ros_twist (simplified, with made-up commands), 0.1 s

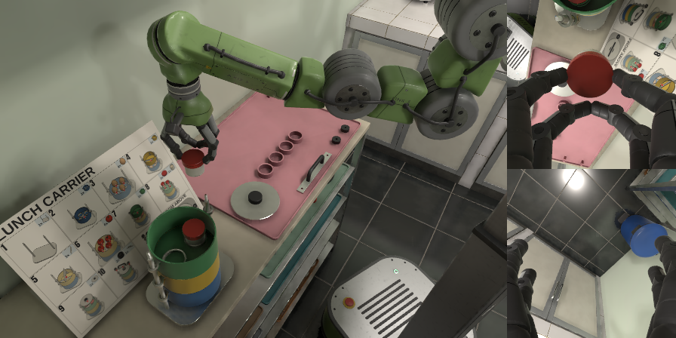R 409 -397 201, 0 0 -100, 42 91 0, 126, tips 18 -74 147, 18 74 147, -18 74 147, -18 -74 147. L 353 581 297, 0 -1 -100, 71 70 -1, 42, tips 18 27 147, 18 -31 147, -18 -5 140, -18 6 140. Base. Camera -222 790 859, 59 -37 -72, -53 -85 0

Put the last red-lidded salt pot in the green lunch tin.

right_twist: {linear: {x: 0.000, y: 0.000, z: 0.000}, angular: {x: 0.00, y: 0.00, z: 0.00}}
right_gripper: {position: 0.126}
right_thumb: {thumb_x: 0.000, thumb_y: 0.000, thumb_z: 0.000}
right_index: {index_x: 0.000, index_y: 0.000, index_z: 0.000}
right_middle: {middle_x: 0.000, middle_y: 0.000, middle_z: 0.000}
right_ring: {ring_x: 0.000, ring_y: 0.000, ring_z: 0.000}
left_twist: {linear: {x: -0.167, y: 0.169, z: -0.015}, angular: {x: 0.00, y: 0.00, z: -0.46}}
left_gripper: {position: 0.026}
left_thumb: {thumb_x: 0.000, thumb_y: 0.000, thumb_z: 0.000}
left_index: {index_x: 0.000, index_y: 0.000, index_z: 0.000}
left_middle: {middle_x: 0.000, middle_y: 0.000, middle_z: 0.000}
left_ring: {ring_x: 0.000, ring_y: 0.000, ring_z: 0.000}
cmd_vel: {linear: {x: 0.000, y: 0.000}, angular: {z: 0.00}}
